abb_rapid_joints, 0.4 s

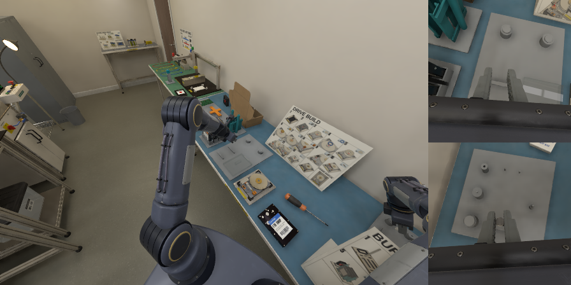R joints 16 53 -11 63 -52 63 -72, 544 -540 88, -14 -56 -82, -97 23 0, 12. L joints -3 42 -20 89 51 19 102, 652 247 126, 60 -22 -77, -34 -94 0, 24. Torso joints 580. Camera 45 38 736, 61 34 -71, 49 -87 0
T_ROB_R: MoveAbsJ [15.8,52.5,-11.0,63.2,-52.0,62.6,-72.0], vmax, fine, tool0;
T_ROB_R: g_MoveTo 12.4;
T_ROB_L: MoveAbsJ [-3.2,42.2,-19.9,88.7,50.8,19.1,101.7], vmax, fine, tool0;
T_ROB_L: g_MoveTo 23.8;
Set_torso [580.2];

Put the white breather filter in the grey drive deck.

T_ROB_R: MoveAbsJ [6.0,47.6,-11.4,79.9,-59.4,55.0,-66.9], vmax, fine, tool0;
T_ROB_R: g_MoveTo 0.0;
